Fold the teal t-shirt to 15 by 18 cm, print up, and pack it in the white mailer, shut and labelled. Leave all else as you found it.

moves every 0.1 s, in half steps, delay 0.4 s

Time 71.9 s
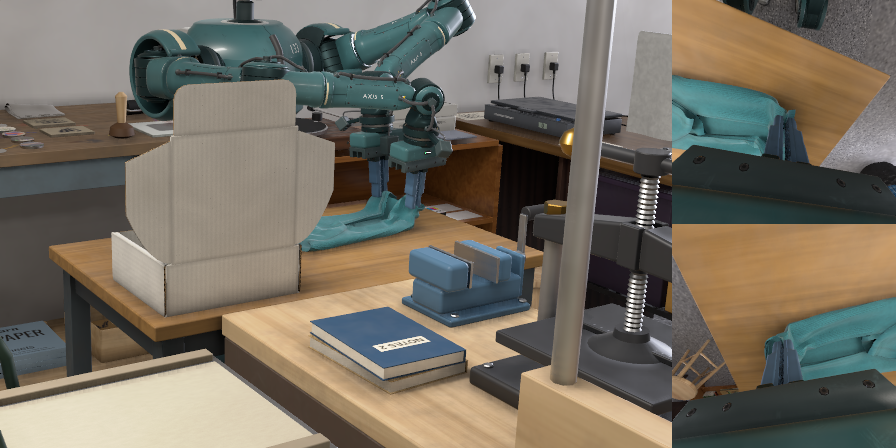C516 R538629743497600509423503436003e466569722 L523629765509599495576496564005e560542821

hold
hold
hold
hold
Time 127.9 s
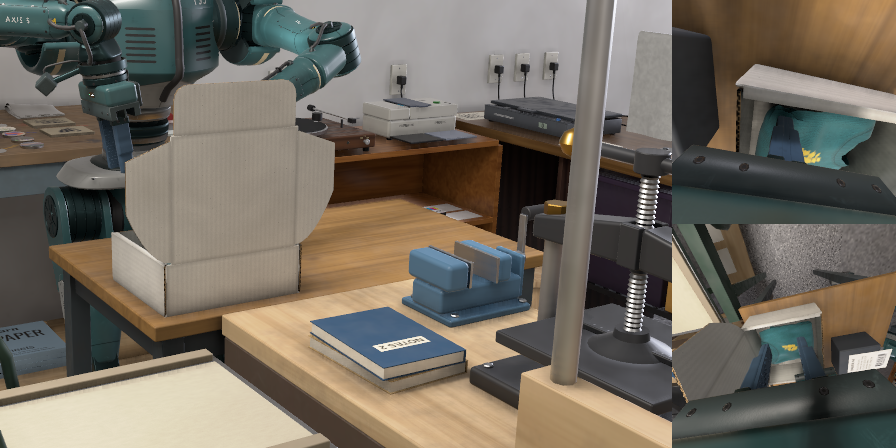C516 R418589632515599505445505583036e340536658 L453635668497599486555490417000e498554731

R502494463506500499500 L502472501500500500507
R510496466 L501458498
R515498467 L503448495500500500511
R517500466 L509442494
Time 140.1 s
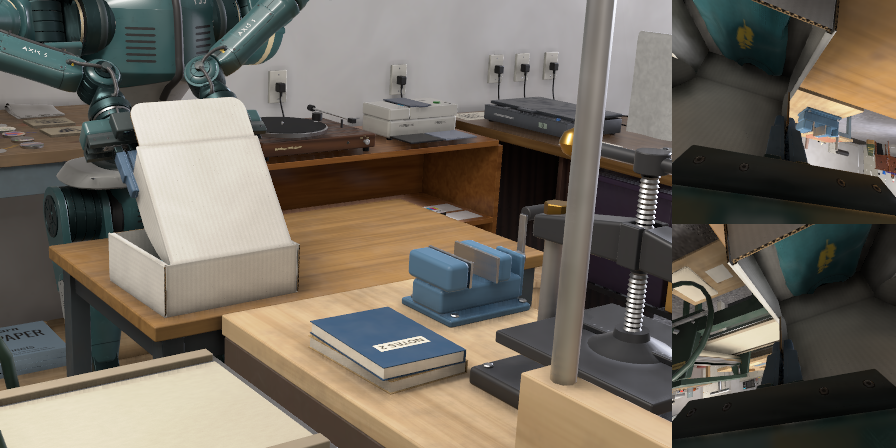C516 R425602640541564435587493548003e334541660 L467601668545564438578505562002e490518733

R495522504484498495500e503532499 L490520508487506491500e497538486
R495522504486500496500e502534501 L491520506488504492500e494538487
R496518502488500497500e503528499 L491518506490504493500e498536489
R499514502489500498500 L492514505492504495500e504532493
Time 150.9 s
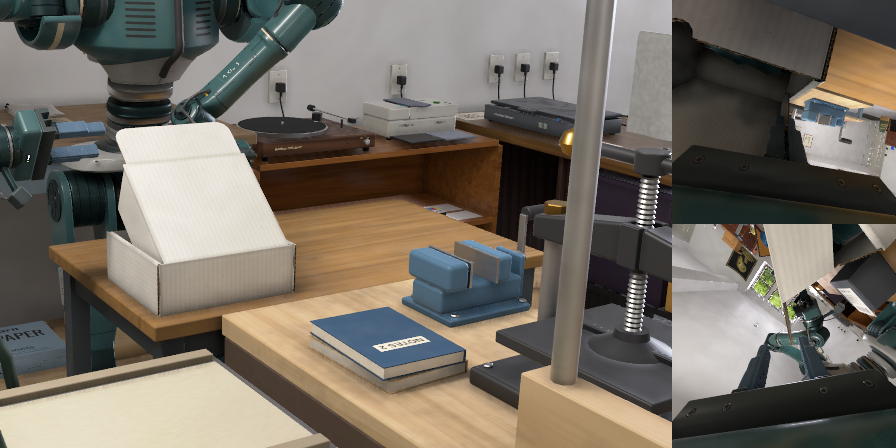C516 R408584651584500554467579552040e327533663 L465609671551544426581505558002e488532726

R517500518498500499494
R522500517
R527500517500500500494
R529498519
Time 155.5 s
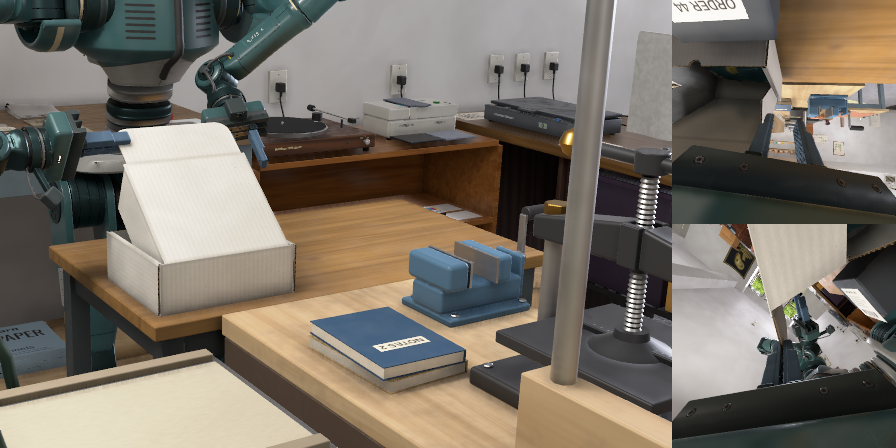C516 R418585659584500555467580551002e328534662 L467598690536556426593482532029e502517736

L509480504520524487500
L506478502520524487500e489442531
L503476502522524488503
L503474502522524488500
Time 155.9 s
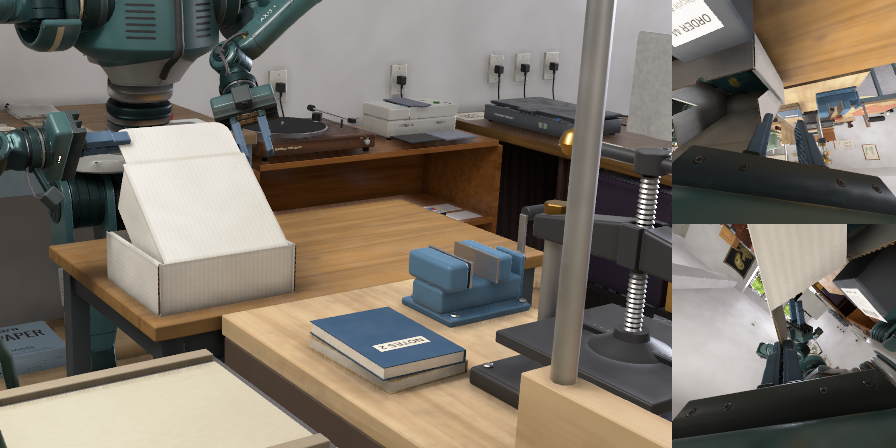C516 R418585658584499555467580551002e328534662 L469594692528565430595471511032e504506743

L502472504521522490503e493456533
L498470503521522490500e491462532
L492470502519524489503e484464528
Re504494498 L486466500520524487500e472458525
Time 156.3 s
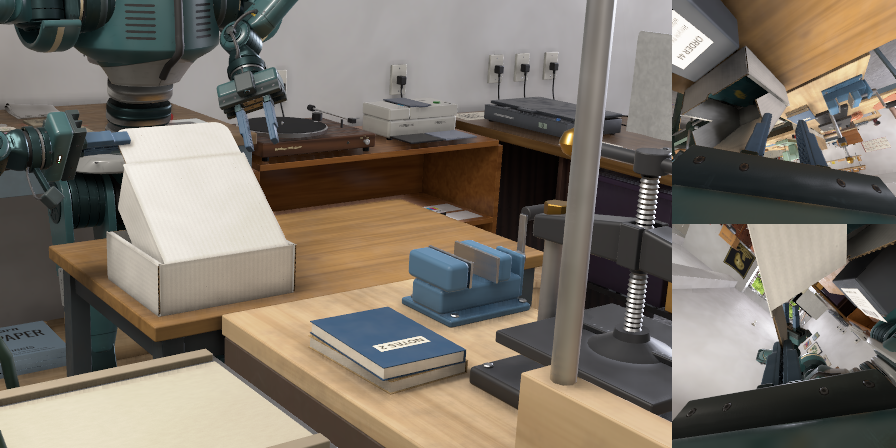C516 R418585658583499555467580551002e328534662 L470589692523573436592462489035e502493750

L483464501522524488503e464454522
L477462502521524490500
L473458501519524489503
L470456502520524487500
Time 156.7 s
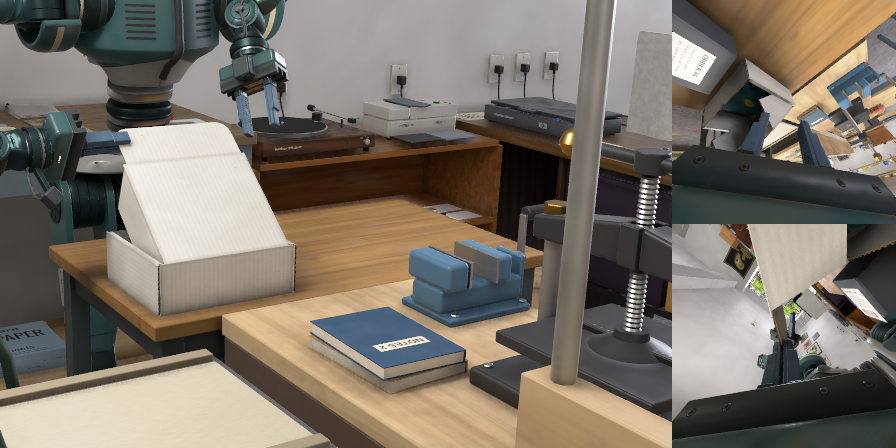C516 R418585658584499555467580551002e329534662 L468583693519581444585458468041e499485757

L468456501520522487504
L467456500521522490500
L469460499518520490500
L483478501510512495500
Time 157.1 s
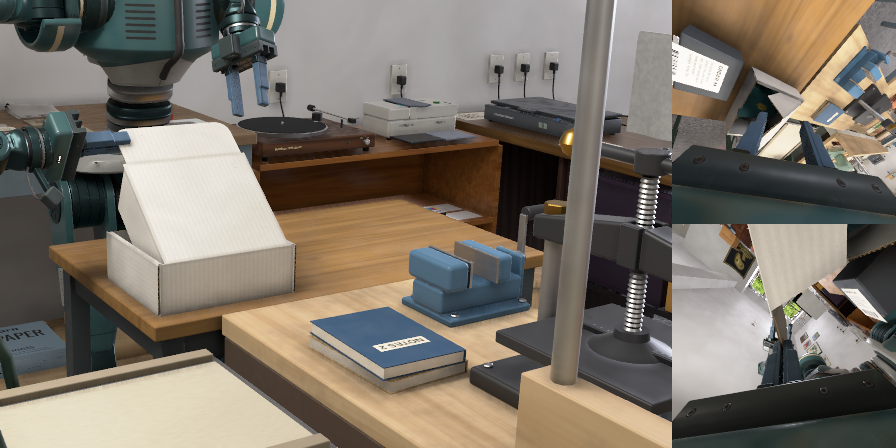C516 R418585658584500555467580551002e329533662 L462574693518587454574457447047e492477761

hold
hold
hold
hold
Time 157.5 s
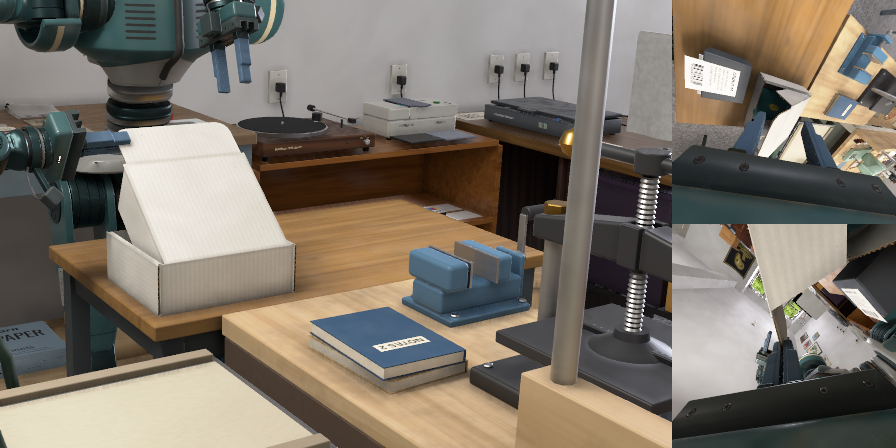C516 R417585658584500555467580551002e329533662 L456566694518591463563460433051e491477761

R499504502494500498500 L498498496
R498506503488500492500 L495498492
R497510505483500489500 L494498491501502498500
R497510505482500488500 L493498488
R497512505482500488500 L493500488503502499500
R497512505480500487500 L493502488
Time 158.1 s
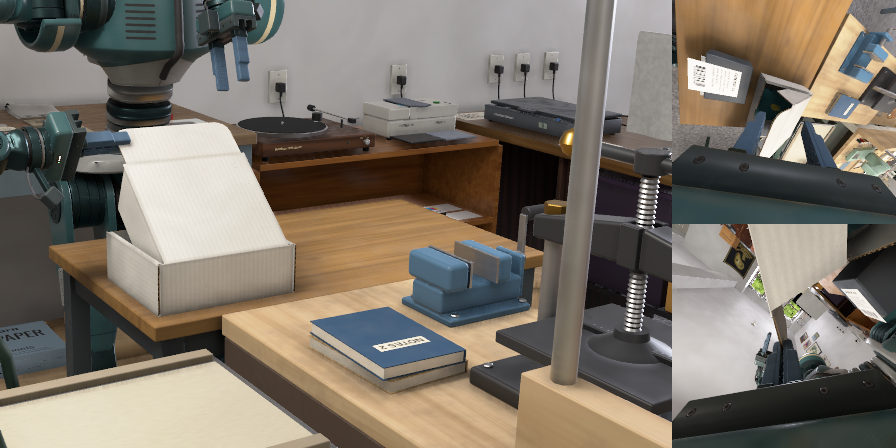C516 R417585659583500555468582548002e329534662 L456566693518591463563461433051e491477760

R497514505477500485500 L493502486
R497514505475500484500 L491504485501502498503
R497514505475500484500 L491506485
R497516505473500483500 L491508485503502499500
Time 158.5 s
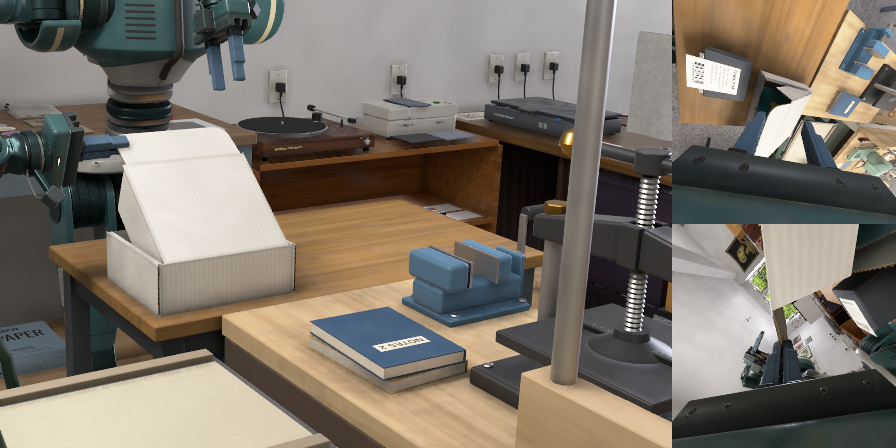C516 R417587660583500555476589537002e328535662 L454566691518592464562461432051e490478758

R498516503471502481500 L489508483503502499500
R498518503471502481500 L489510483503504499500e485506483
R498518503471500481500 L489512483
R499518502470500480500 L489512483501502498503
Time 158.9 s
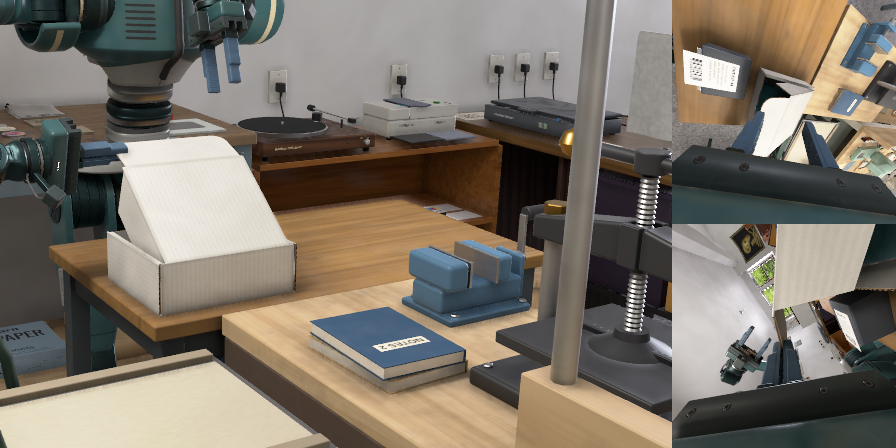C516 R416590661583500556486597521002e328538662 L452567688518592465561461431054e488480754

R500518500471500479500 L489514483503502499500
R500520500471500479500 L488516482503502499500
R500518500470502480500 L489518481503502499500
R501518498468502479500 L488518482501504498500
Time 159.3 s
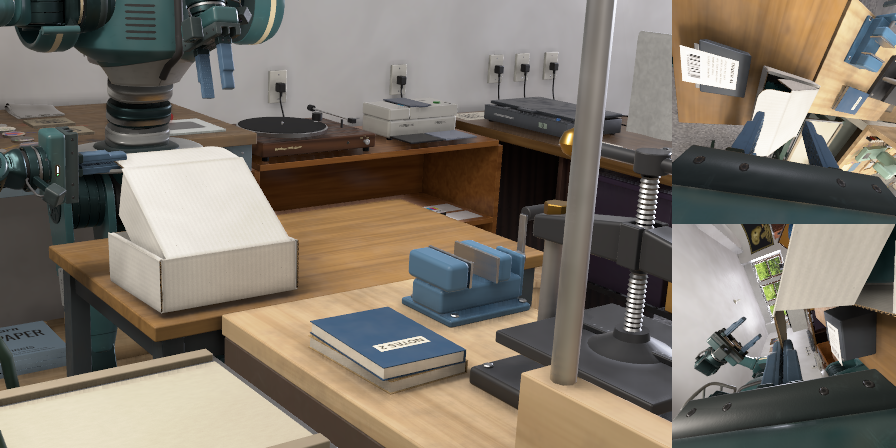C516 R415594662583500555500600500002e328540662 L450569685518592466559462429054e485481750

R501518498469500478500 L489520483501504498500
R501518498471500479500 L489520483
R502516497470500480500 L490522482503502499500
R502514497470500480500 L488522482503502499503
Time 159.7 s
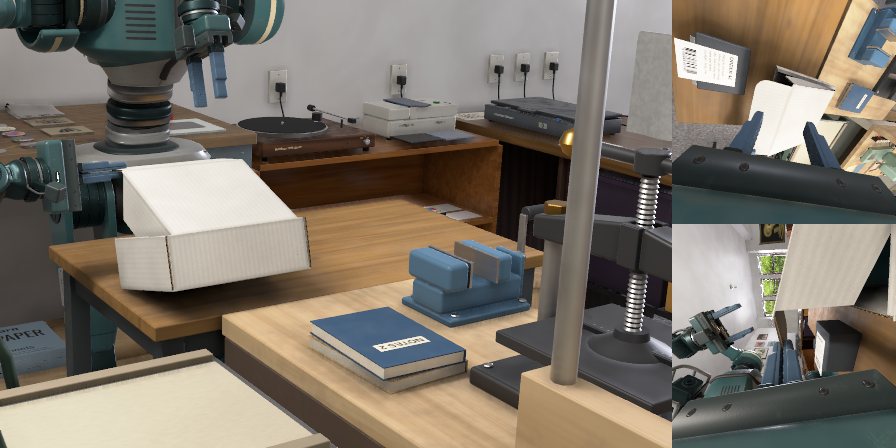C516 R415598662584500555514597478002e329543662 L448572681518593468558464427057e482485745

R502516497473500480500 L489524483503502499500
R504514498473500480500 L489524483503502499500
R505512496473500480500 L489524483
R504512493473500480500 L488524485501502498500
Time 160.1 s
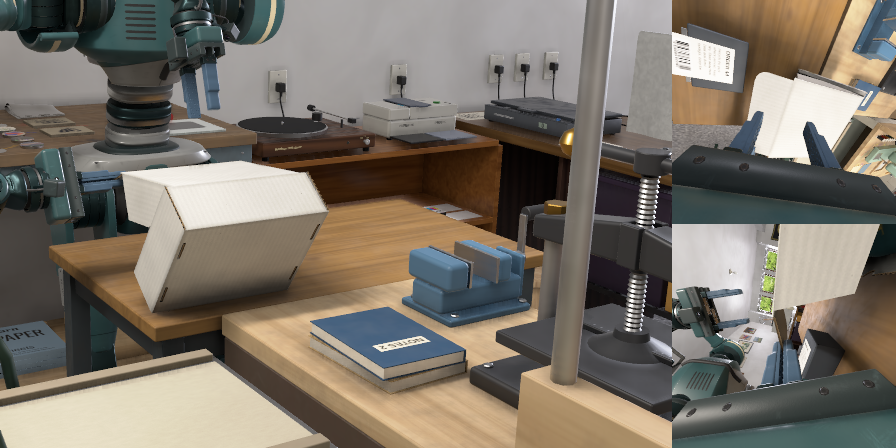C516 R416602661583501555527586458002e330546662 L445577677518593469556464425057e480489740

R503512495474500481500 L490524486501502498500
R503510495476500482500 L492524487503502499500e504532479
R503508495478500483500 L492524487e509536479
R506508494478500486500 L492526487500502500503e505534482
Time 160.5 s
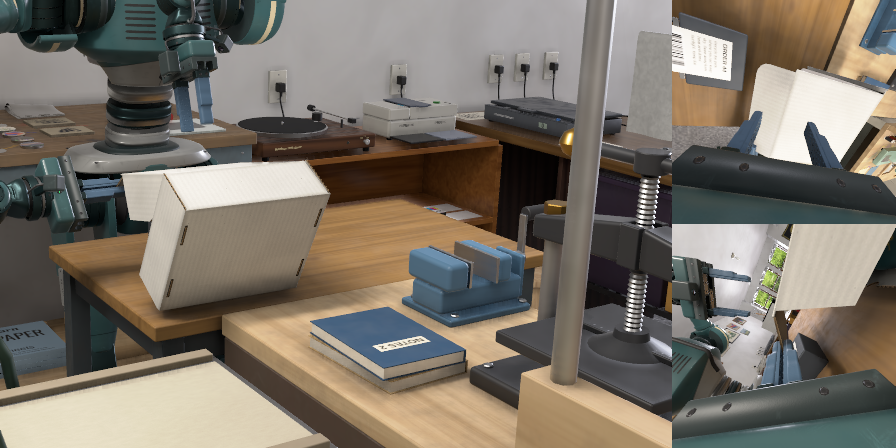C516 R416605660583500555538572442002e332549661 L443582673518594470555465424060e477493736

R505506496478500486500 L492524487e501530484
R503506495481502485500 L493522488501502498500e503530485
R503506495484502487500 L494522491e503528485
R503504495486500489500 L495522492502502501503e503526488
